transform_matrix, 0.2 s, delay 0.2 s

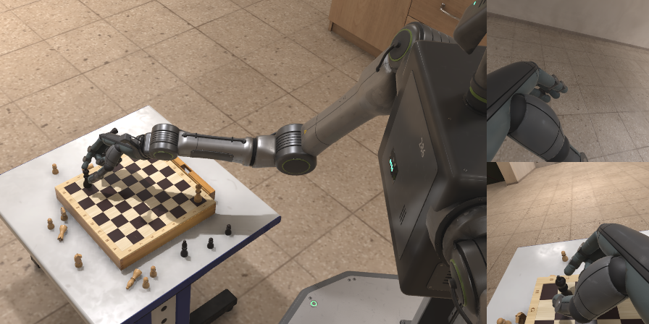R 811 -357 499, 61 36 -70, 51 -86 0, 20, tips 18 29 148, 18 82 149, 7 52 88, -11 48 79, -25 46 71. L 507 521 681, 51 -58 -63, -68 -72 11, 114, tips 18 13 147, 25 -124 148, 5 -124 149, -15 -125 145, -33 -123 122. Camera 461 796 1699, -3 -72 -70, -100 -4 9
right matrix: 0.602 0.512 0.612 0.811 0.362 -0.859 0.362 -0.357 0.712 0.003 -0.703 0.499; gripper: 0.020; thumb: 0.018 0.029 0.148; index: 0.018 0.082 0.149; middle: 0.007 0.052 0.088; ring: -0.011 0.048 0.079; little: -0.025 0.046 0.071
left matrix: 0.522 -0.681 0.514 0.507 -0.373 -0.724 -0.580 0.521 0.767 0.112 -0.632 0.681; gripper: 0.114; thumb: 0.018 0.013 0.147; index: 0.025 -0.124 0.148; middle: 0.005 -0.124 0.149; ring: -0.015 -0.125 0.145; little: -0.033 -0.123 0.122

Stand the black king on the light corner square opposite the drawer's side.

right matrix: 0.603 0.509 0.613 0.815 0.361 -0.860 0.360 -0.354 0.711 0.004 -0.703 0.493; thumb: 0.018 0.030 0.148; index: 0.018 0.081 0.149; ring: -0.011 0.048 0.078; little: -0.026 0.046 0.070
left matrix: 0.521 -0.681 0.515 0.506 -0.374 -0.724 -0.580 0.521 0.767 0.110 -0.632 0.681
